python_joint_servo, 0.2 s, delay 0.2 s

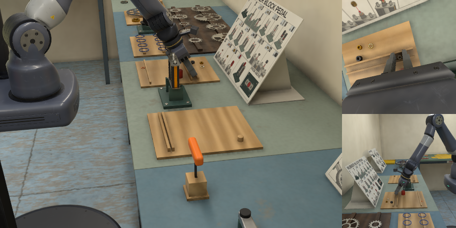R joints -22 49 94 -50 14 69, 572 166 878, 50 0 -87, 0 -100 0, 20. Torso joints 540. Base. Camera 295 -1205 1456, 13 87 -47, 99 -15 -2
arm.servo_j([-0.392, 0.850, 1.641, -0.879, 0.250, 1.209])
arm.gripper.move(0.020)
torso.move(0.540)
base.move(0.000, 0.000, 0.000)

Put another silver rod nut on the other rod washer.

arm.servo_j([-0.392, 0.852, 1.640, -0.879, 0.251, 1.208])
arm.gripper.move(0.014)
